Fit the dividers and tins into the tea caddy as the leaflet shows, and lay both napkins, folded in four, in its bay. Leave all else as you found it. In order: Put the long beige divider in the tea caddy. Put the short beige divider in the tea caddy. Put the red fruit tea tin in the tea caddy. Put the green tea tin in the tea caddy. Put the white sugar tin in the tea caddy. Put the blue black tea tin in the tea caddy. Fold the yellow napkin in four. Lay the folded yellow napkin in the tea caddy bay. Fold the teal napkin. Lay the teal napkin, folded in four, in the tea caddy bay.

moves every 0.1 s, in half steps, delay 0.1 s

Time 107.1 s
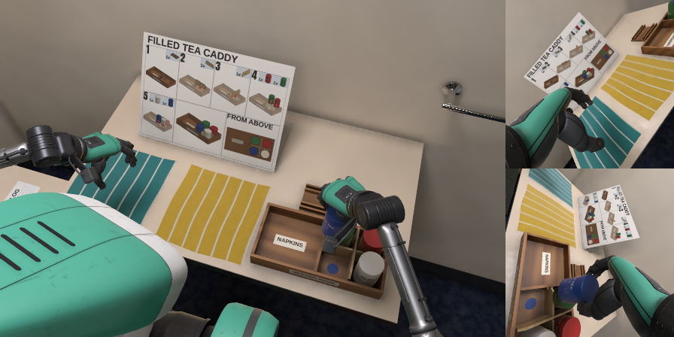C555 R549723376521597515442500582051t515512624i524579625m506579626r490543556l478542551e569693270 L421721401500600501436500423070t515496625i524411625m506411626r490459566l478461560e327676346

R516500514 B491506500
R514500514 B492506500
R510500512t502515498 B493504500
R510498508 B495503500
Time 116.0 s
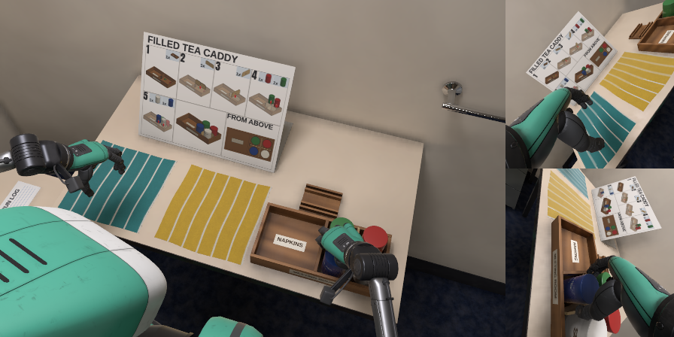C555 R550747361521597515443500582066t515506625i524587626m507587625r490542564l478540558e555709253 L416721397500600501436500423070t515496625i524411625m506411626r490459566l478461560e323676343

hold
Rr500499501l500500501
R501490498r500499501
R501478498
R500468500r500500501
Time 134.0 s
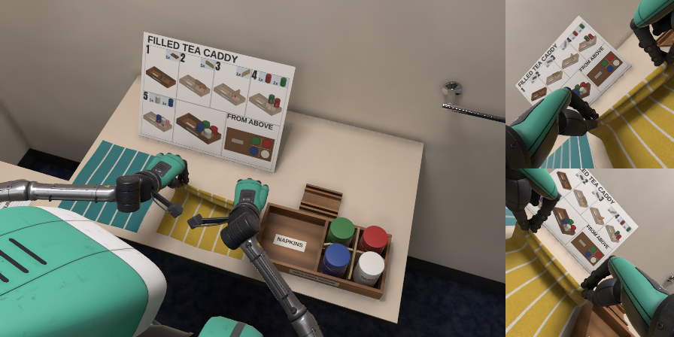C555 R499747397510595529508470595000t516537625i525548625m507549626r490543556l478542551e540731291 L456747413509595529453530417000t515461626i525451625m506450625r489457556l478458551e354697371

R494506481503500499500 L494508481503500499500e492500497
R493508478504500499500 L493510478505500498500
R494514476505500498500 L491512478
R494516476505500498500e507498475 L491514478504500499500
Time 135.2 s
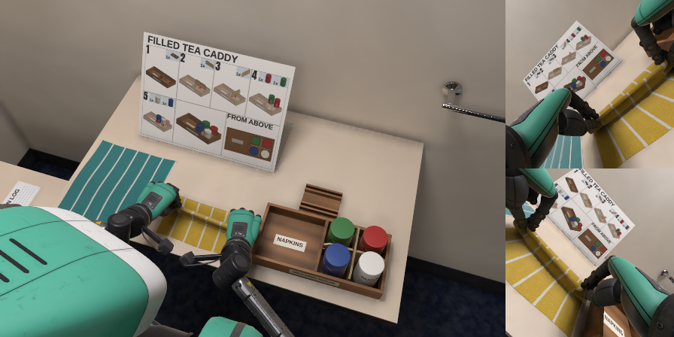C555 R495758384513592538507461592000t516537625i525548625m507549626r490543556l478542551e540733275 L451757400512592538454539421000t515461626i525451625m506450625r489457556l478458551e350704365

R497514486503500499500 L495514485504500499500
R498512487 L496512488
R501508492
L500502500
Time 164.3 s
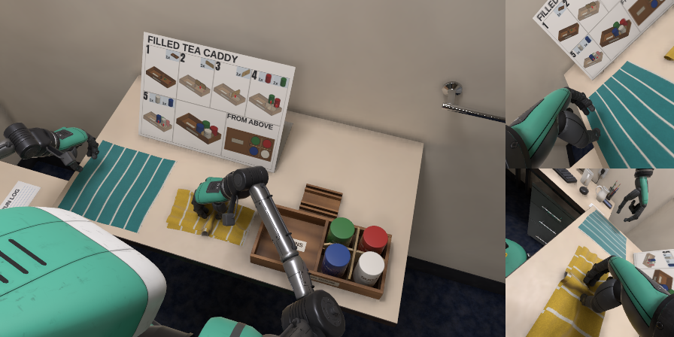C555 R475763398500600500405500530019t515529625i523562626m506564626r490540566l479539559e531724318 L392746429500600500454500411034t515478624i524429625m506429626r490460566l479461560e325681345

Rt500506500i500494500m500494500
Rt500507500i500494500m500494500
R503506499t500507500i500494500m500494500
Rt500507499i500493499m500494499
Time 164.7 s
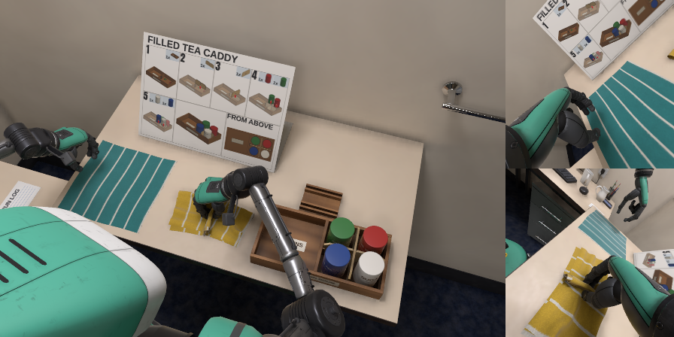C555 R475763398500600500405500530002t515537625i523553626m506556626r490540566l479539559e531724318 L392746429500600500454500411034t515478624i524429625m506429626r490460566l479461560e325681345

Rt500508499i500493498m500494499
Rt501508499m500494499
Rt501503499m500494500
R500506500t501506498i499498499m499497498
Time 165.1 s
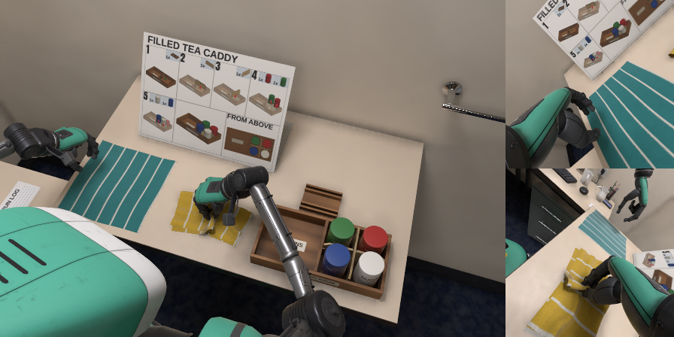C555 R475763398500600501405500530000t514537626i525550625m507552627r490540566l479539559e531724318 L391746429500600500454500411034t515478624i524429625m506429626r490460566l479461560e325681345

Rt501511496i498495498m499495497r500500499l500500499
Rt502516495i498494498m499494496r500500497l500500497
R501504498t502516495l501500497
Rr500500497
Rr500500497l501501497
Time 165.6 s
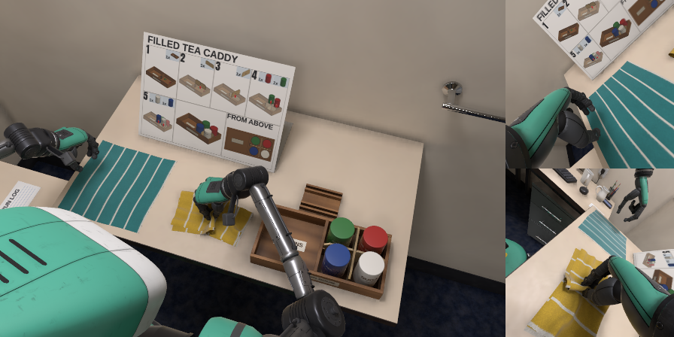C555 R475763398500600501405500530000t514539625i525550626m506552626r490540563l479539557e531724318 L392746429500600500454500411034t515478624i524429625m506429626r490460566l479461560e325681345

hold
R500498500r500500497l500500498
R500486500r500501497l500500498
R500470500
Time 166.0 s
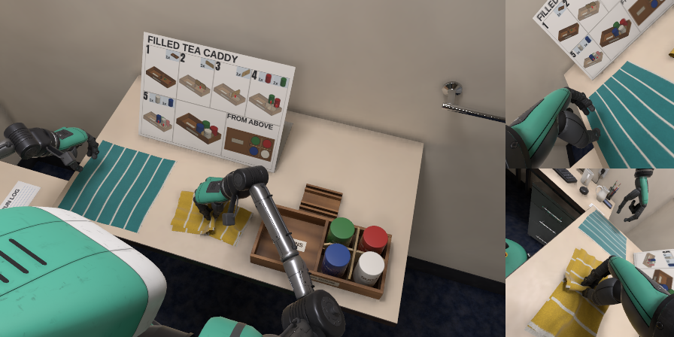C555 R475763398500600500405500530000t514539625i525550626m506552626r490540560l479540554e531724318 L392746429500600500454500411034t515478624i524429625m506429626r490460566l479461560e325681345

R502458501r500501498l500501498
R500452500r500501498
R498446499l500501499
R498442499r500501499
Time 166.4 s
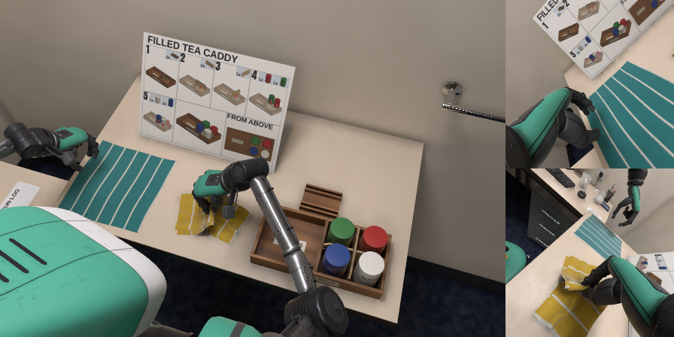C555 R475754398500600501405500530000t514539625i525550626m506552626r490541557l479541552e532722319 L392746429500600500454500411034t515478624i524429625m506429626r490460566l479461560e325681345

R498442499r499501499l500501499
R500442500498500499500r499501499
R500444500
R500448500r500501500
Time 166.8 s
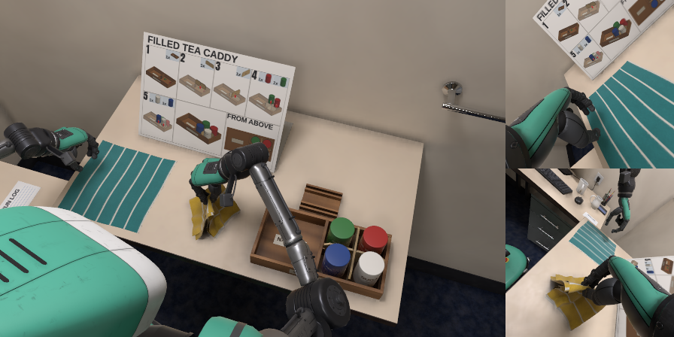C555 R475740398501600500405501530000t514539625i525550626m506552626r490542556l478542551e533718323 L392746429500600500454500411034t515478624i524429625m506429626r490460566l479461560e325681345

R500452500
R500456500
R500464500
R500474500
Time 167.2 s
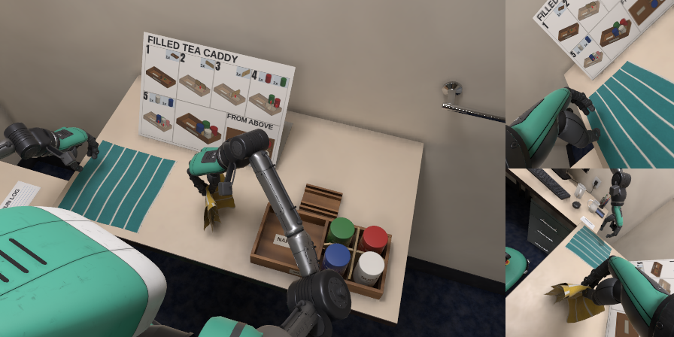C555 R475731398501600500405501530000t514539625i525550626m506552626r490543556l478542551e533714326 L392746429500600500454500411034t515478624i524429625m506429626r490460566l479461560e325681345

hold
hold
hold
hold
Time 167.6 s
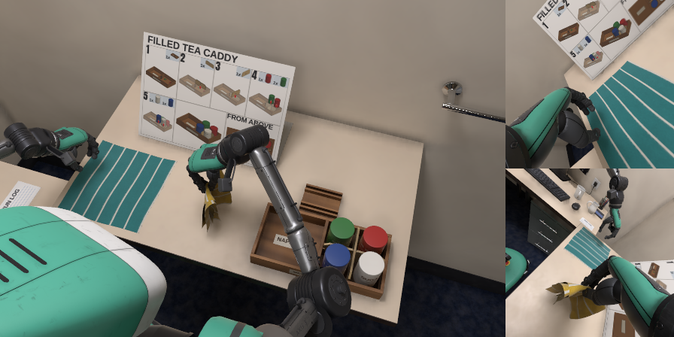C555 R475729398501600500405501530000t514539625i525550626m506552626r490543556l478542551e533714326 L392746429500600500454500411034t515478624i524429625m506429626r490460566l479461560e325681345

hold
hold
hold
hold
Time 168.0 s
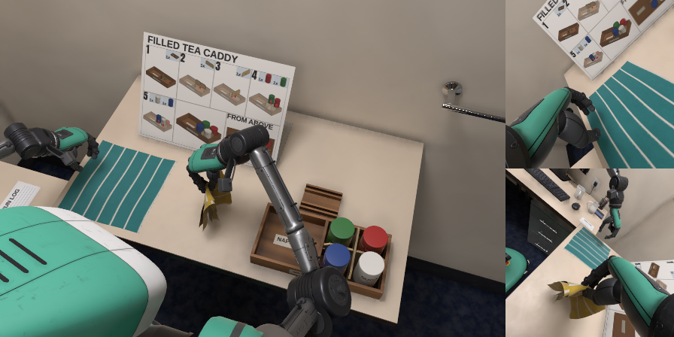C555 R475729398501600500405501530000t514539625i525550626m506552626r490543556l478542551e533714326 L392746429500600500454500411034t515478624i524429625m506429626r490460566l479461560e325681345

hold
hold
hold
hold
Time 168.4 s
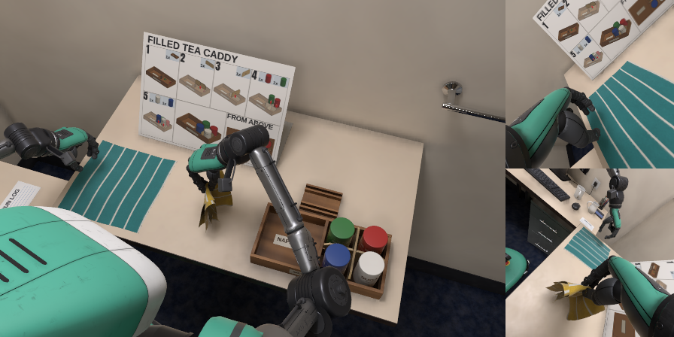C555 R475729398501600500405501530000t514539625i525550626m506552626r490543556l478542551e533714326 L392746429500600500454500411034t515478624i524429625m506429626r490460566l479461560e325681345

hold
hold
hold
hold
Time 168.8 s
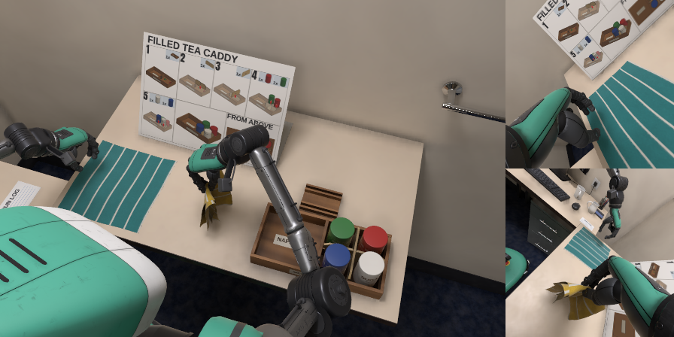C555 R475729398501600500405501530000t514539625i525550626m506552626r490543556l478542551e533714326 L392746429500600500454500411034t515478624i524429625m506429626r490460566l479461560e325681345

hold
hold
hold
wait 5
R503496491497504501500
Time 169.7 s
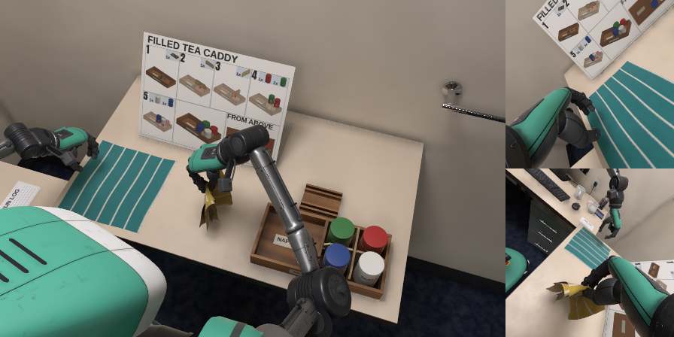C555 R475729398501600500405501530000t514539625i525550626m506552626r490543556l478542551e533714326 L392746429500600500454500411034t515478624i524429625m506429626r490460566l479461560e325681345

R508494484497508501500
R511494481497512501500
R514494479496514501500
R514494478496514501500
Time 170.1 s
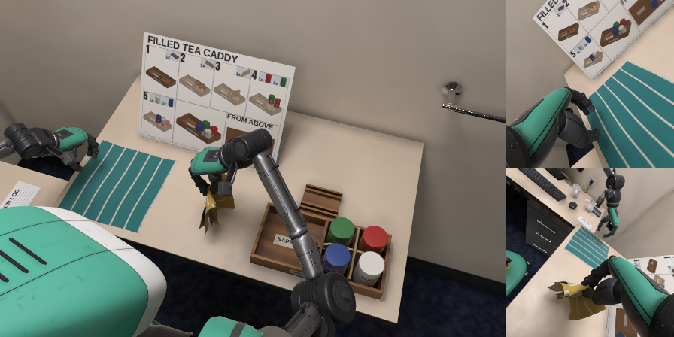C555 R477728394500600497407501537000t514539625i525550626m506552626r490543556l478542551e536715323 L392746429500600500454500411034t515478624i524429625m506429626r490460566l479461560e325681345

R517494476496516501500
R517494476496516501500
R518494474494518500500
R518494474494518500500
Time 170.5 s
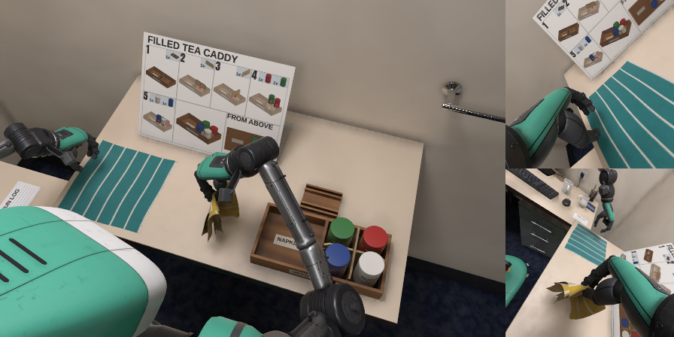C555 R480727389499600494413502548000t514539625i525550626m506552626r490543556l478542551e540716318 L392746429500600500454500411034t515478624i524429625m506429626r490460566l479461560e325681345

R518494474494520500500
R520494473494520500500
R521496471494520500500
R521494471494522500500
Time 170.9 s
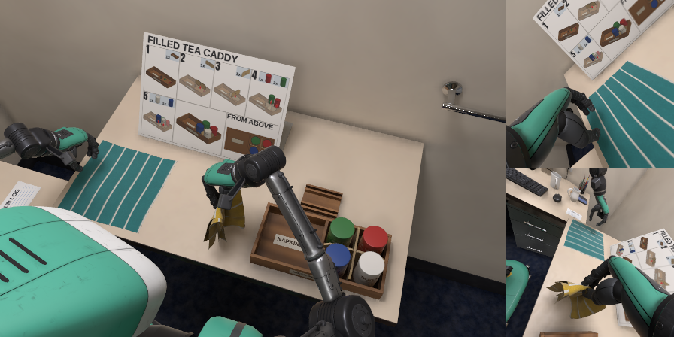C555 R484726383498599490421504561000t514539625i525550626m506552626r490543556l478542551e544716312 L392746429500600500454500411034t515478624i524429625m506429626r490460566l479461560e325681345

R520494473494524500500
R519496471494524500500
R522498470494524500500
R524500470492524497500
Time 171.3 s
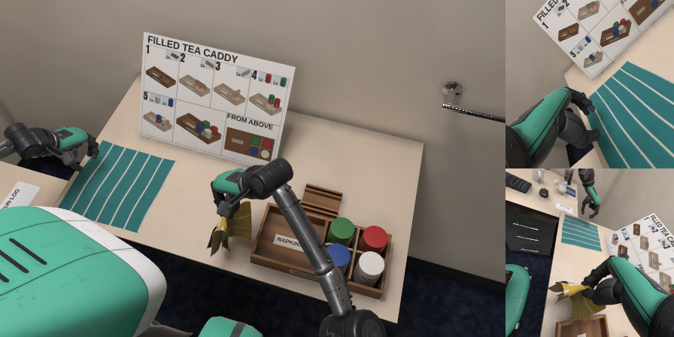C555 R488725378496599487431506572000t514539625i525550626m506552626r490543556l478542551e547716307 L392746429500600500454500411034t515478624i524429625m506429626r490460566l479461560e325681345

R524498470491524497500
R523500472491524497500
R523502472491524497500
R523502472489524496500
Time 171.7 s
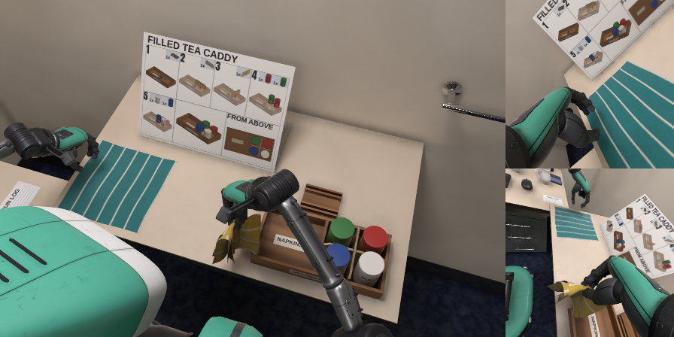C555 R493725372495598482446512583000t514539625i525550626m506552626r490543556l478542551e551715301 L392746429500600500454500411034t515478624i524429625m506429626r490460566l479461560e325681345

R522500474489524494500
R522500474491524495500
R522500474491526497500
R522500474491526497500
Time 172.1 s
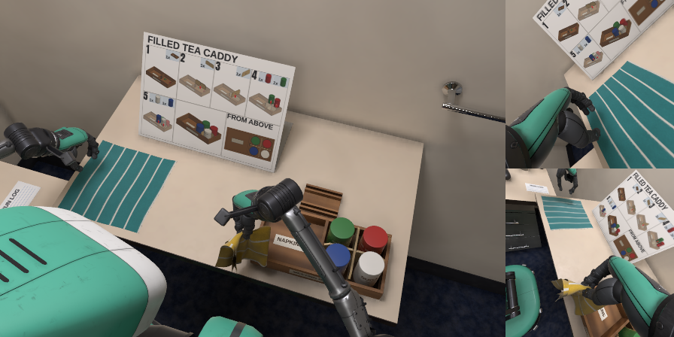C555 R498726366494597476462520590000t514539625i525550626m506552626r490543556l478542551e554714296 L392746429500600500454500411034t515478624i524429625m506429626r490460566l479461560e325681345

R524500475491526497500
R527500473491526495500
R524502475489524494500
R526502475489524496500
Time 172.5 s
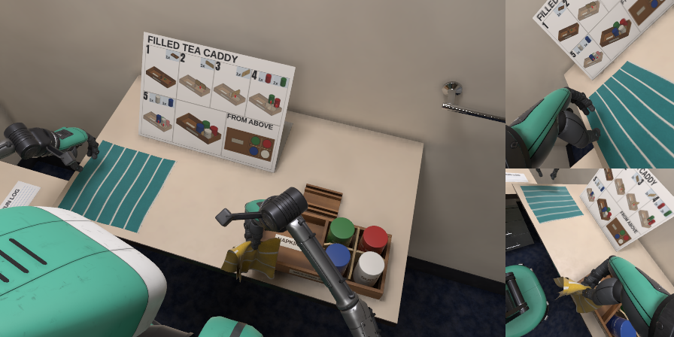C555 R503726360492595471481527594000t514539625i525550626m506552626r490543556l478542551e557711290 L392746429500600500454500411034t515478624i524429625m506429626r490460566l479461560e325681345

R528502476491524497500 L500500500
R528504474491524495500
R527508473492524493500
R528510474492524493500
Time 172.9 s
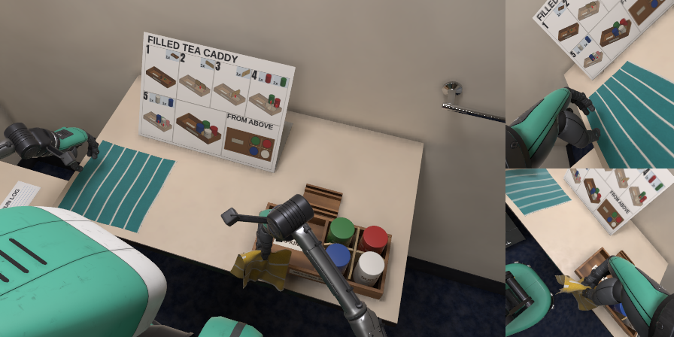C555 R509727354489594466499534594000t514539625i525550626m506552626r490543556l478542551e559709285 L392747429500600500454500411034t515478624i524429625m506429626r490460566l479461560e325681345

R530514477490522492500
R526518482490522492500
R519520488492522493500
R517526500494518494500
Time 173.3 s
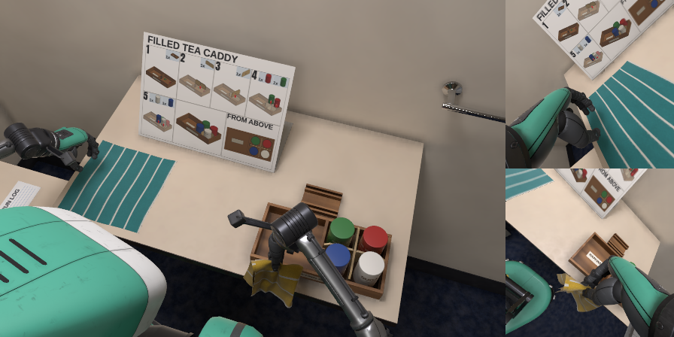C555 R515730350488592462519540590000t514539625i525550626m506552626r490543556l478542551e561705279 L392747429500600500454500411034t515478624i524429625m506429626r490460566l479461560e325681345

R521532514496514494500
R520530528498510495500
R516524538
R513516541501502498500
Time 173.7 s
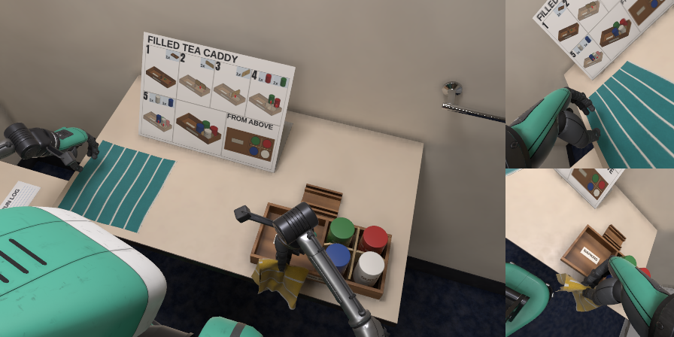C555 R519737355488591461527541587000t514539625i525550626m506552626r490543556l478542551e560708282 L392747429500600500454500411034t515478624i524429625m506429626r490460566l479461560e325681345

R511512540
R510512538
R508514537503500499500
R508516531504500499500
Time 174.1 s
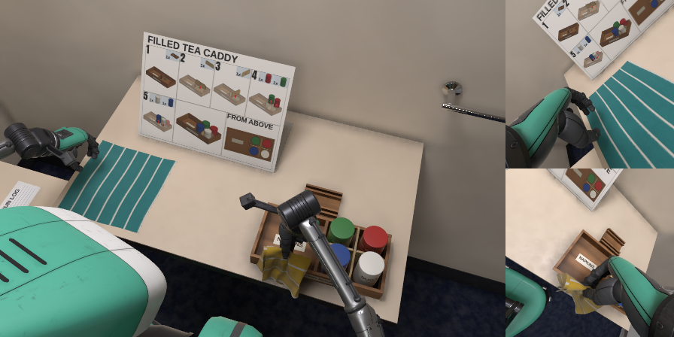C555 R521740363488591461527541587000t514539625i525550626m506552626r490543556l478542551e557711288 L392747429500600500454500411034t515478624i524429625m506429626r490460566l479461560e325681345

R510518525504500499500
R511518523504500499500
R510516520
R504508512503500499500
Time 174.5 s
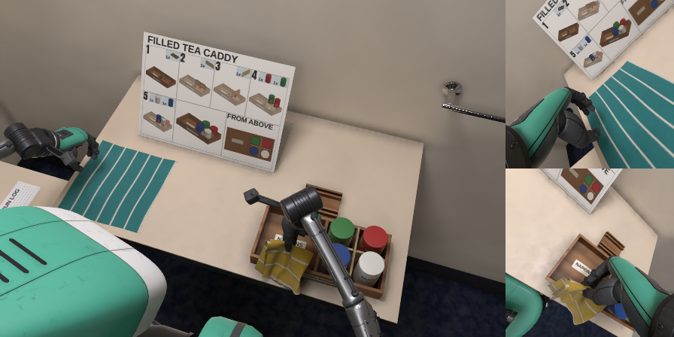C555 R523743368488592463527538588000t514539625i525550626m506552626r490543556l478542551e557712289 L392747429500600500454500411034t515478624i524429625m506429626r490460566l479461560e325681345

R501502504
hold
hold
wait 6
R504506506503500499500
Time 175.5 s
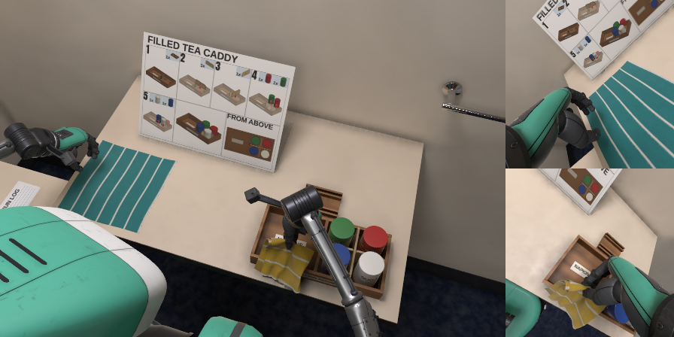C555 R523744369489593464528538588000t514539625i525550626m506552626r490543556l478542551e556713290 L392747429500600500454500411034t515478624i524429625m506429626r490460566l479461560e325681345

R508512513505500498500
R510516519507500498500
R511518523507500498500
R511520527507500498500
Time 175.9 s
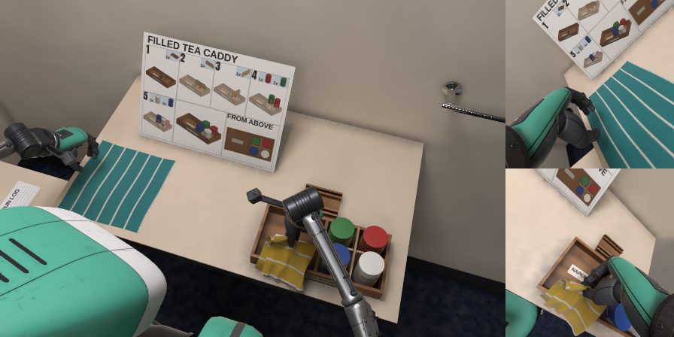C555 R525746372490594467528534590000t514539625i525550626m506552626r490543556l478542551e556713290 L392747429500600500454500411034t515478624i524429625m506429626r490460566l479461560e325681345

R509520529507500498500
R510520531510500497500
R510520531512500496500
R511520529512500496500
